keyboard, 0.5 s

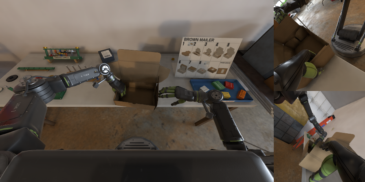R 177 484 273, -62 77 14, -75 -63 17, 96, tips 15 -12 123, 21 104 125, 4 106 125, -13 107 122, -28 103 103. L -135 577 368, -13 99 4, -91 -13 39, 4, tips 17 -40 125, 22 -59 122, 4 -57 123, -12 -56 120, -28 -61 109. Base. Head 0 55. Camera 1298, 0 82 57, 100 0 0

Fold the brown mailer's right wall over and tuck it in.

R> a16 r9 w4 q1 l1 x9 thumb 0 13 2 index 0 -9 1 middle 0 -9 0 ring 0 -9 0 little 0 -8 4 L> x4 thumb -1 0 -1
